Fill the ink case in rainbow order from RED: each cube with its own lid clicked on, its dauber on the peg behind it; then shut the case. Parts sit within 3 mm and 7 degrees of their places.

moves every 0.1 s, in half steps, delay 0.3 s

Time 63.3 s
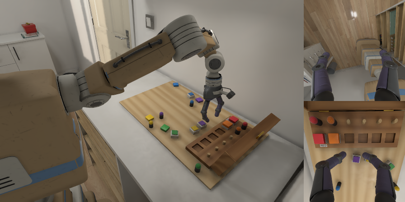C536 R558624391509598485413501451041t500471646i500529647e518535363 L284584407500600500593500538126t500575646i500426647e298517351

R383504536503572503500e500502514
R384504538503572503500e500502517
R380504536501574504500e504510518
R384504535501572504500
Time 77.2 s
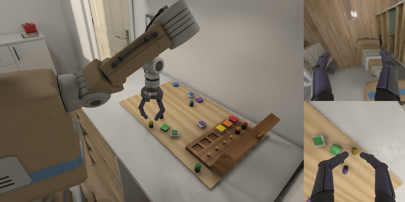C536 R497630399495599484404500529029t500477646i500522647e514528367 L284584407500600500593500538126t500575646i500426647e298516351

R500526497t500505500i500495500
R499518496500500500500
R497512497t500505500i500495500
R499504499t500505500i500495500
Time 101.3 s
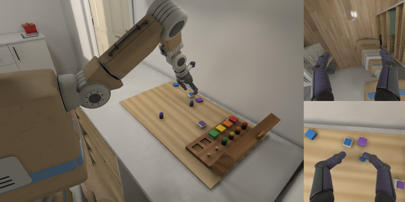C536 R549626445540587530561500421043t500470646i500529647e509527383 L284584407500600500593500538126t500575646i500426647e298516351

R475500611501450501500
R480504598501452501500
R484508582503456500500
R489512554503462500500
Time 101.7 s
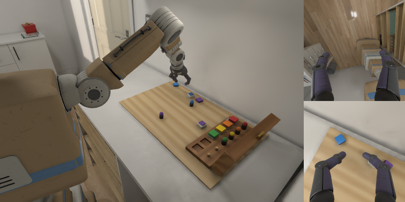C536 R541627473524587544588500453043t500470646i500529647e509535394 L284584407500600500593500538126t500575646i500426647e298516351

R495514525503470500500
R499506507503484500500
hold
R499496496500498500500
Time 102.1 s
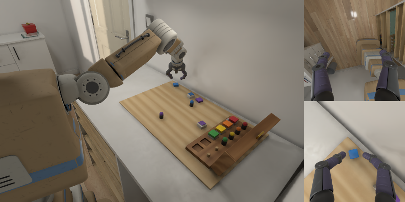C536 R538630489509587549598500481043t500470646i500529647e507546406 L284584407500600500593500537126t500575646i500426647e298516351

R499496496
hold
hold
hold
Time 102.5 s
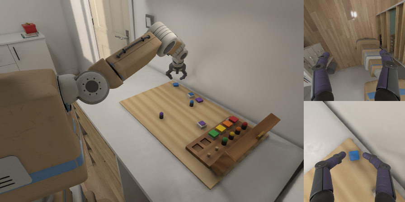C536 R538631490507587549599500487043t500470646i500529647e507548407 L284584407500600500593500538126t500575646i500426647e298516351

hold
R499494493
hold
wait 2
R499514496
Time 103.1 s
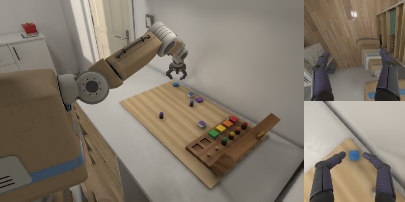C536 R538631490507587550599500487043t500470646i500529647e507548406 L284584407500600500593500538126t500575646i500426647e298516351

R497532494500502500500
R499534496
R499530496t500504500i500495500
R499522496
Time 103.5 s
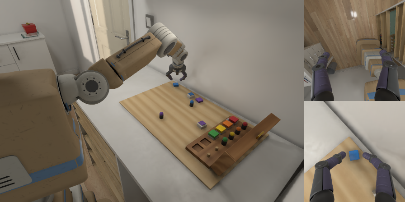C536 R538633490507587549599500487043t500470646i500529647e507549407 L284584407500600500593500538126t500575646i500426647e298516351

R497512494t500504500i500495500
R497504494t500504500i500495500
Rt500504500i500495500
Rt500504500i500495500
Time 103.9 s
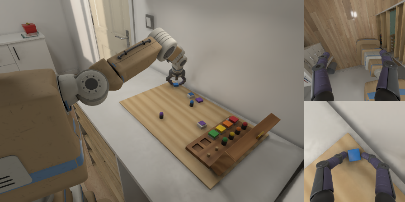C536 R538640490507587549599500486035t500473646i500525647e507553408 L284584407500600500593500537126t500575646i500426647e298516351

R499494496t500499500i500498499
R497482494500504500500t500505499i500489497
R497464492500512500500t500511496i500481493
R498444479500526500500t500510497i500487496
